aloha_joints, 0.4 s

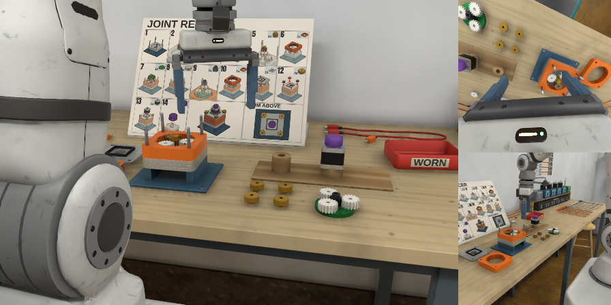R joints 5 8 115 0 57 -30, 482 -36 150, -1 0 -100, -43 90 0, 110. Torso joints 405. Base. Camera -222 -220 334, 91 21 -35, 22 -97 -1
[0.083, 0.144, 2.011, -0.004, 0.992, -0.526, 1.00, 0.405, 0.000, 0.000, 0.000]

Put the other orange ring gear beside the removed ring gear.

[-0.067, 0.176, 1.975, 0.004, 0.996, -0.068, 1.00, 0.405, 0.000, 0.000, 0.000]
